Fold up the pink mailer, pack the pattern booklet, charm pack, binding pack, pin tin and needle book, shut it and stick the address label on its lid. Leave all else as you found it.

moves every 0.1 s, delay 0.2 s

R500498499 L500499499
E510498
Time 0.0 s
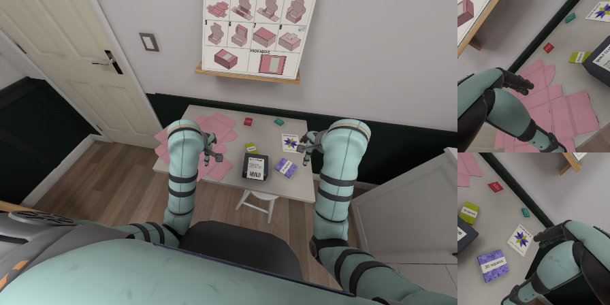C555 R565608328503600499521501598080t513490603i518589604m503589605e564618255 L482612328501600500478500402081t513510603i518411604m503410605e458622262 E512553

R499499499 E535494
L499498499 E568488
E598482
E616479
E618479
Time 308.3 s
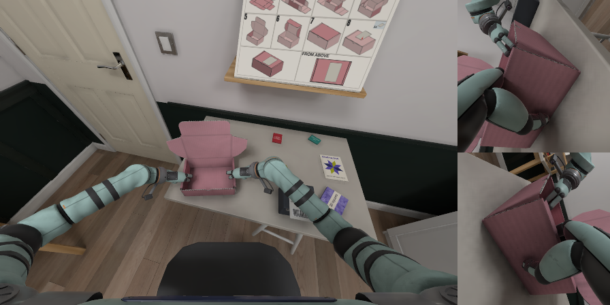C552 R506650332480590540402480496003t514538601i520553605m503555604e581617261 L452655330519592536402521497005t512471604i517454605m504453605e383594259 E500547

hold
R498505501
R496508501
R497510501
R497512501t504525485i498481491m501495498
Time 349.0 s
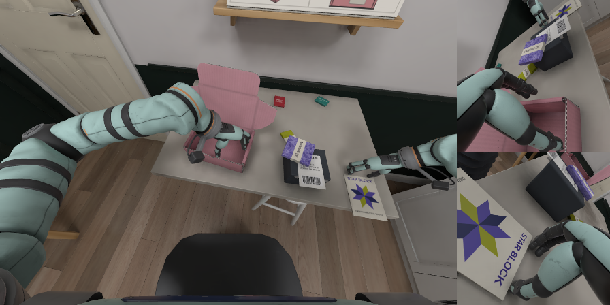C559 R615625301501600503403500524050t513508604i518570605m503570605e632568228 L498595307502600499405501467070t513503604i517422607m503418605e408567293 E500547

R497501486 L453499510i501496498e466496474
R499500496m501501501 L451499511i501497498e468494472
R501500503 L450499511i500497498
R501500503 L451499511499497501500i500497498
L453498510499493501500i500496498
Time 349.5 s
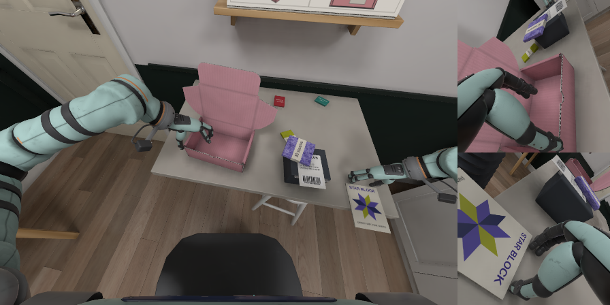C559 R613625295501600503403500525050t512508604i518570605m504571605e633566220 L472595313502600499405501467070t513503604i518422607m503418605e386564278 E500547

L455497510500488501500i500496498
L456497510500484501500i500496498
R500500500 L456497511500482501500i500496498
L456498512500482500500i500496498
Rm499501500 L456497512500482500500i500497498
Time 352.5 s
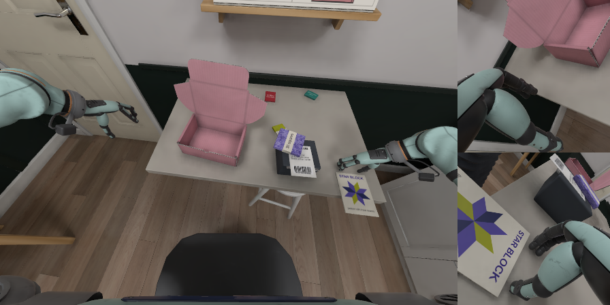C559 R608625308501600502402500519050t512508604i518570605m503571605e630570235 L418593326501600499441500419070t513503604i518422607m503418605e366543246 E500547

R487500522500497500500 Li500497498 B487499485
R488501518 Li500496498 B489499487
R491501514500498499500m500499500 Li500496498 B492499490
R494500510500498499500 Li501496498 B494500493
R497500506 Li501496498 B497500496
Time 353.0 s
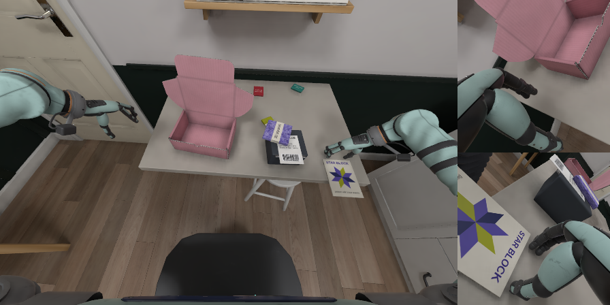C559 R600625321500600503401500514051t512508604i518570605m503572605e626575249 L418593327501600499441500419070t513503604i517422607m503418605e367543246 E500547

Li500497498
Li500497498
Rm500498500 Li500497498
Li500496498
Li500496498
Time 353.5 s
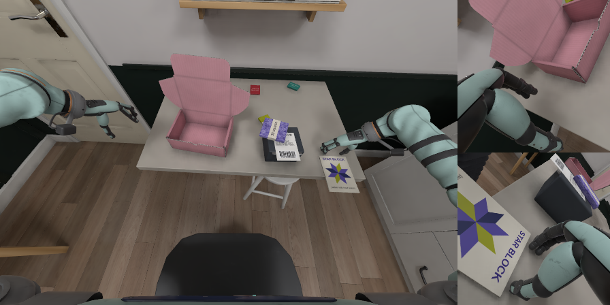C559 R599625324501600503401500512051t512508604i518570605m504572605e624575252 L418593327501600499441500419070t513503604i517422607m503418605e367543246 E500547

Li500496498
Rm500498501 Li500496498
Li500496498
Li501497498
Rm500498500 Li501497498
R500493500500500500500t500495500i500506500m499503500 Li500497498
R500483501t500490500i500511500m499511500 Li500496498
R500479497t500485500i500515500m500516500 Li500496498
R500481487500499500500t500483497i500516497m500518498 Li500496498
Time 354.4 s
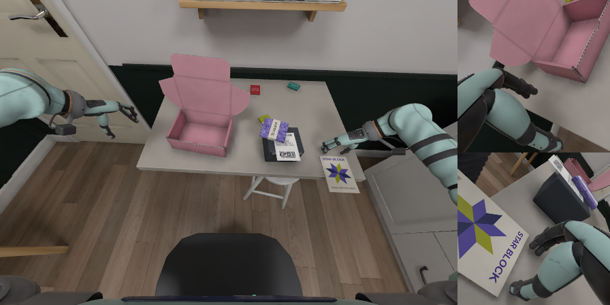C559 R599623324501600503401500512055t512505604i518574605m503572606e624575251 L418593326501600499441500419070t513503604i517422607m503418605e366543246 E500547

R500487477500498500500t501483494i500516493m500518494 Li500496498
R499495472500498500500t501484491i500517490m500517491 Li500496498
R499499471500498500500t498487492i500514491m500513492 Li500497498
R499501470500497501500i500508494 Li501497498
R499501470499497501500t500496497 Li501497498
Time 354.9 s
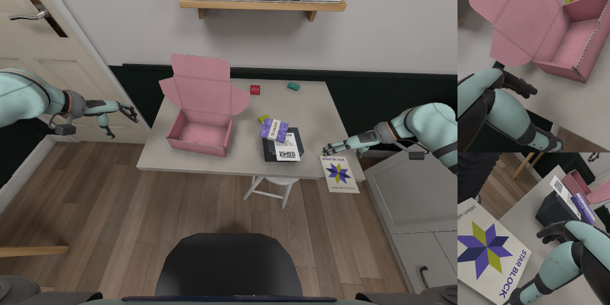C559 R598617315501600503400501510080t513480598i518599598m503600599e629569244 L418593326501600499441500419070t513503604i517422607m503418605e366543246 E500547

R498501470499498500500i500501499 Li500496498
R498501470499498500500m500501499 Li500496498
R498500471500497500500 Li500496498
R498504478 Li500496498
R499512489499499501500 Li500496498
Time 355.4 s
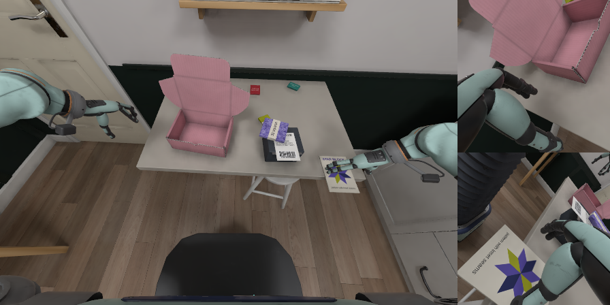C559 R597618298501600503400501505080t513474594i518605594m503605596e633564230 L418593326501600499441500419070t513503604i517422607m503418605e366543246 E500547

R499513497 Li500497498
Li500497498
Li500497498
R500499499 Li501496498
Li501496498
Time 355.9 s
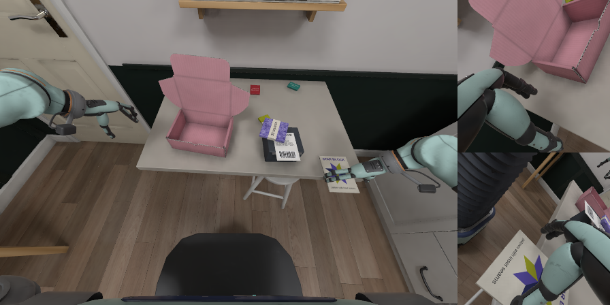C559 R597622294500600503400500504080t513474594i518605594m503605595e632566226 L418593327501600499441500419070t513503604i517422607m503418605e366543246 E500547

R500503499 Li500496498
R500510500 Li500496498
R500514500 Li500497498
R500514499 Li500497498
R500509499 Li500497498
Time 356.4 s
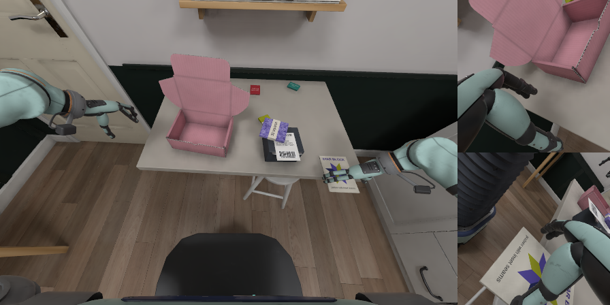C559 R597626295500600503400500504080t513474594i518605594m503605595e632568226 L418593327501600499441500419070t513503604i517422607m503418605e366543246 E500547

R500503499 Li500496498
Li500496498
Li501496498
Li501496498
Li500496498
Li500496498
R501499499 Li500497498
Li500497498
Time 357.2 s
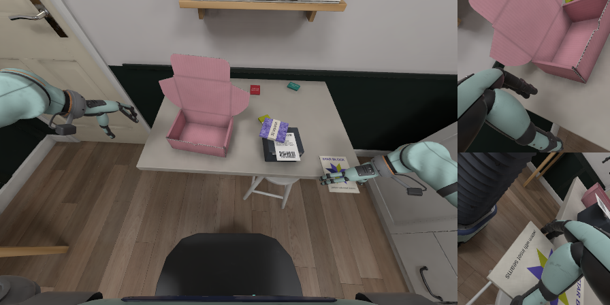C559 R597630295500600503400500504080t513474594i518605594m503605595e631571226 L418593327501600499441500419070t513503604i517422607m503418605e366543246 E500547

Li500497498
R500499499 Li500496498
Li500496498
Rt500501501i500497502m500497502 Li500496498
Rt500503503i500495504m500495504 Li501496498
Rt500503503i500495504 Li501497498
Rt500503502i500495503m500495503 Li500497498
Rt500502501i500493504m500495503 Li500497498
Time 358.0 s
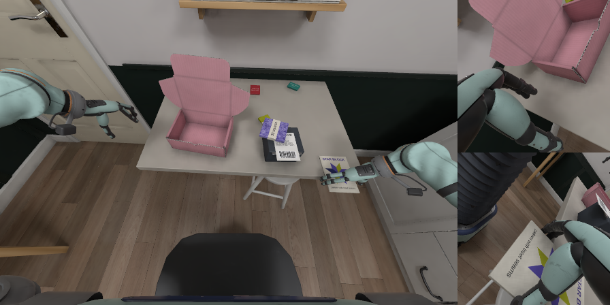C559 R597630295500600503400500504080t513475595i518603596m503603597e631571226 L418593327501600499441500419070t513503604i517422607m503418605e366543246 E500547

Rt500502501i500499500m500495503 Li500496498
Rt500503502m500495503 Li500496498
Rt500504502i500502499m500495503 Li500496498
Rt500504502m500495503 Li500496498
Rt500504502i500501500m500495503 Li500496498
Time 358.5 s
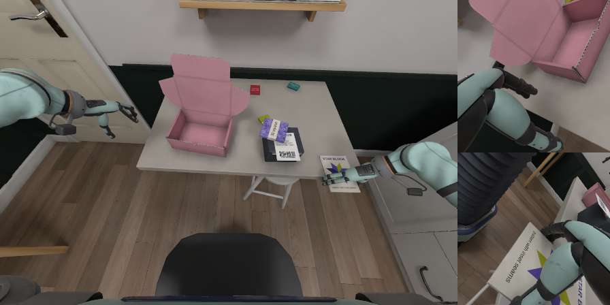C559 R597630295500600503400500504080t513479598i518598599m503596602e631571226 L418593327501600499441500419070t513503604i517422607m503418605e366543246 E500547

Rt500500501m500495501 Li501497498
Rt500501500i500497501m500499500 Li501497498
Rt500505501i500494502m500499499 Li500497498
Rt500506502 Li500496498
Rt500505502i500496502m500497501 Li500496498
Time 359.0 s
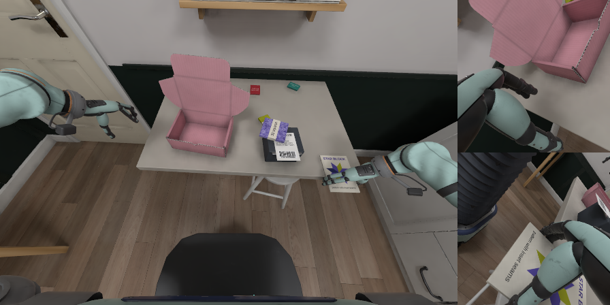C559 R597630295500600503400500504080t513481599i518599599m503591605e631571226 L418593327501600499441500419070t513503604i518422607m503418605e366543246 E500547

Li500496498
Li500496498
Li500496498
Li500497498
R500498499 Li500497498
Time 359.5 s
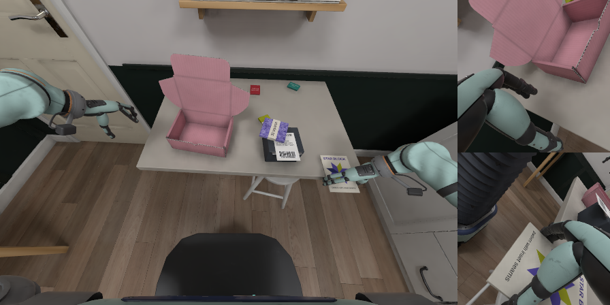C559 R597630295500600503400500504080t513484600i518596600m503591604e631571226 L418593327501600499441500419070t513503604i517422607m503418605e366543246 E500547

R500495499 Li501497498
R500492498 Li501496498
R499490498 Li500496498
R499488499 Li500496498
R499485499 Li500496498
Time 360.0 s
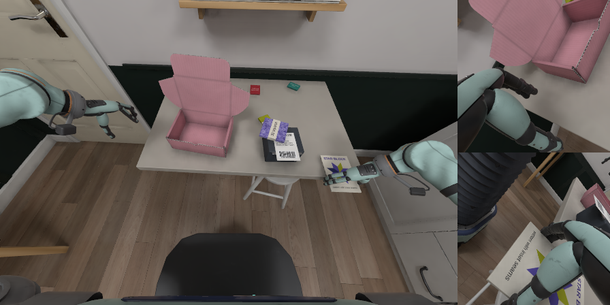C559 R597628294500600503400500504080t513485601i518596600m503591605e631570226 L418593327501600499441500419070t513503604i518422607m503418605e366543246 E500547

R499483499t498502501m500496501 Li500496498
R499480499 Li500497498
R500479498 Li500497498
R500486498 Li500497498
Rt500505501m500498500 Li500496498
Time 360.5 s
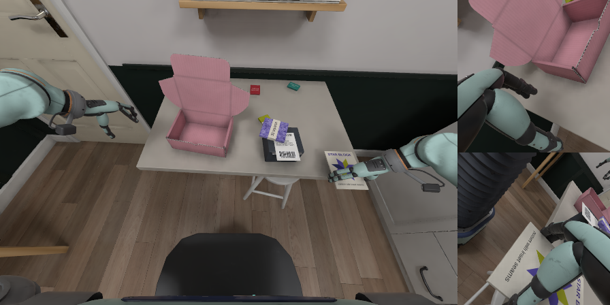C559 R597619294500600503400500504080t512483600i518596600m503591605e633564226 L418593327501600499441500419070t513503604i517422607m503418605e366543246 E500547

R500498499 Li501496498
Li501496498
R498496501500501500500 Li500496498
R491483513500505500500 Li500497498
R483470526500509500500t499502501m500496501 Li500497498
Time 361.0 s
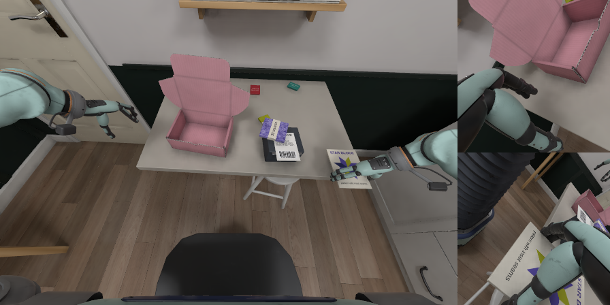C559 R597617294500600503400500504080t513485601i518596600m503591604e633562225 L418593327501600499441500419070t513503604i518422607m503418605e366543246 E500547

R479466531500510500500 Li500497498
R476468530501511500500 Li500496498
R472476523501514500500 Li500496498
R469484516501516500500 Li500496498
R467490512501517501500 Li501496498
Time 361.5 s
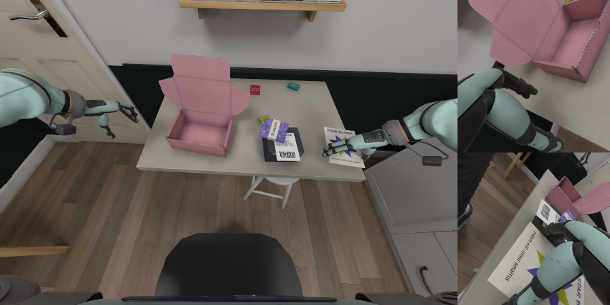C559 R587603309502600502402501522080t512484600i518596600m503591605e633557236 L418593326501600499441500419070t513503604i517422607m503418605e366543246 E500547

R465493511501518501500 Li501496498
R464494510501518501500 Li500496498
R464495509501518500500 Li500497498
R466495508501518500500 Li500497498
R468495506501518501500 Li500497498
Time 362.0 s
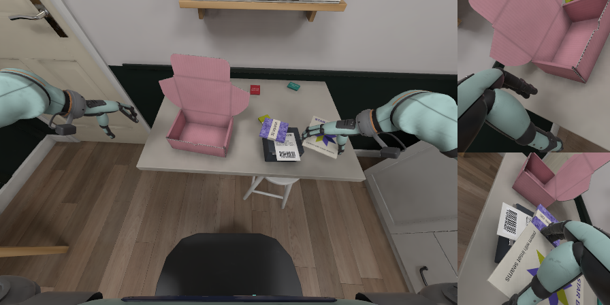C559 R568599316502600501415501553080t512484600i518596600m503591605e632556244 L418593326501600499441500419070t513503604i517422607m503418605e366543246 E500547

R471498503501518501500 Li500496498
R472499501501517500500 Li500496498
R473499500500517500500 Li500496498
R474499501501518501500 Li501496498
R475499502501518501500 Li501497498
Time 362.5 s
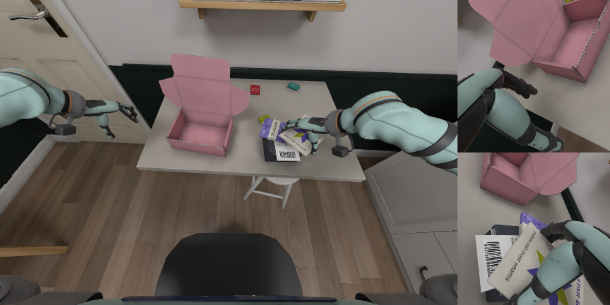C559 R552598319503600501438501578080t512484600i518596600m503591605e627560256 L418593326501600499441500419070t513503604i517422607m503418605e366543246 E500547

R474498502500518500500 Li500497498
R469498504500518500500t500502501i499496502e470516535 Li500497498
R465499505500518500500 Li500496498
R462500506501518500500 Li500496498
R460500508501517500500 Li500496498
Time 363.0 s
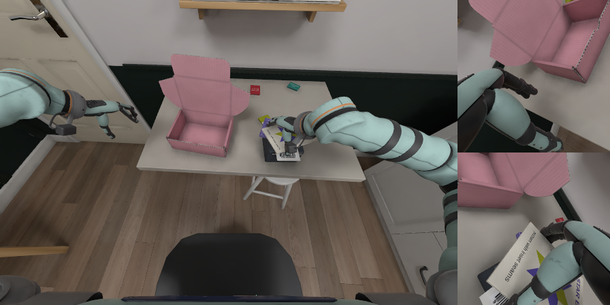C559 R536599321503600500469501595080t513483600i518596600m503591605e616567272 L418593327501600499441500419070t513503604i517422607m503418605e367543246 E500547

R459501509500516500500 Li500496498
R459502510500515500500 Li500496498
R457502512501512501500i500498501m501498500 Li500497498
R454501514501510501500 Li501497498
R453501516500509500500 Li501497498
